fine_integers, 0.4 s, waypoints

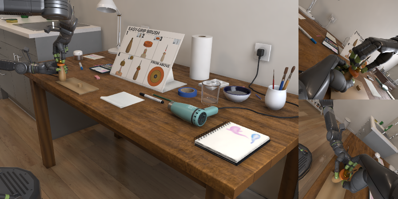R 467 -49 121, -1 -3 -100, 3 100 -3, 34, tips 15 22 124, 24 71 125, 6 72 125, -10 40 66, -21 39 60. L 470 -49 74, 17 -98 -9, -98 -17 -6, 19, tips 16 -26 124, 21 -59 125, 5 -62 125, -12 -64 121, -27 -61 109. Base. Camera -193 -1395 476, 64 67 -37, 72 -69 0
46736,-4939,12057,-494,-31282,464,3429,1476,2200,12428,2351,7085,12502,645,7173,12543,-987,3995,6595,-2142,3898,5972,47038,-4947,7431,13790,-12340,13277,1903,1582,-2620,12424,2066,-5879,12532,523,-6167,12463,-1239,-6374,12098,-2715,-6054,10887,0,0,0

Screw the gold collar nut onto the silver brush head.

46896,-4892,11995,9770,-29663,268,3470,1509,2247,12424,2350,7147,12501,644,7167,12546,-990,3997,6611,-2087,3901,5914,47068,-4916,7295,13815,-12279,13236,423,1506,-5330,11522,2041,-4323,11873,485,-5294,12097,-1188,-5971,12003,-2674,-5982,10875,-3,-5,0
